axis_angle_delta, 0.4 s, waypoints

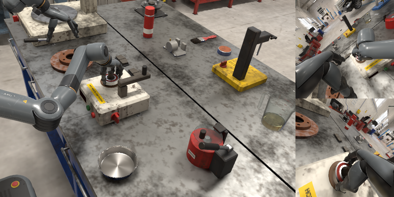R 684 -79 117, 0 0 -100, 87 50 0, 66, tips 17 7 124, 27 89 125, 6 90 124, -16 83 121. L 509 4 327, 0 0 -100, -100 0 0, 96, tips 17 13 122, 29 -106 123, 6 -107 125, -18 -107 121. Camera 205 -1076 891, 45 63 -63, 84 -53 8

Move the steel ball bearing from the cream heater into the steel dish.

right position: -0.2 -0.6 7.2; rotation: 0.07 -1.00 0.06 0.2; gripper: 5.1; thumb: 0.3 3.6 -0.6; index: -0.2 -2.1 -0.1; middle: 0.0 -1.3 -0.1; ring: 0.0 -0.4 0.0
left position: -0.1 0.0 0.0
